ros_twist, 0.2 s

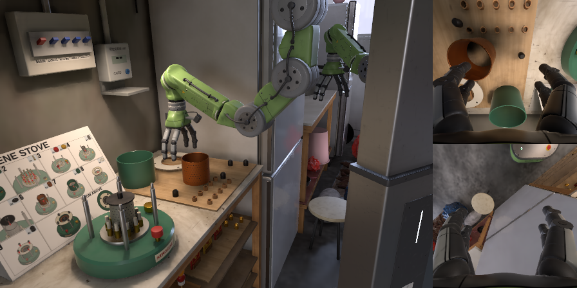R 466 -295 270, 0 0 -100, 0 100 0, 126, tips 18 -74 147, 18 74 147, -18 74 147, -18 -74 147. L 422 428 161, 0 0 -100, -62 78 0, 118, tips 19 67 146, 18 -67 146, -18 -66 147, -18 67 146. Base. Camera -591 726 542, 87 -37 -33, -41 -91 -4

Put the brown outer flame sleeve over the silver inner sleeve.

right_twist: {linear: {x: 0.000, y: 0.000, z: 0.000}, angular: {x: 0.00, y: 0.00, z: 0.00}}
right_gripper: {position: 0.126}
right_thumb: {thumb_x: 0.000, thumb_y: 0.000, thumb_z: 0.000}
right_index: {index_x: 0.000, index_y: 0.000, index_z: 0.000}
right_middle: {middle_x: 0.000, middle_y: 0.000, middle_z: 0.000}
right_ring: {ring_x: 0.000, ring_y: 0.000, ring_z: 0.000}
left_twist: {linear: {x: 0.124, y: -0.172, z: -0.041}, angular: {x: 0.00, y: 0.00, z: 0.00}}
left_gripper: {position: 0.118}
left_thumb: {thumb_x: 0.000, thumb_y: 0.000, thumb_z: 0.000}
left_index: {index_x: 0.000, index_y: 0.000, index_z: 0.000}
left_middle: {middle_x: 0.000, middle_y: 0.000, middle_z: 0.000}
left_ring: {ring_x: 0.000, ring_y: 0.000, ring_z: 0.000}
cmd_vel: {linear: {x: 0.000, y: 0.000}, angular: {z: 0.00}}
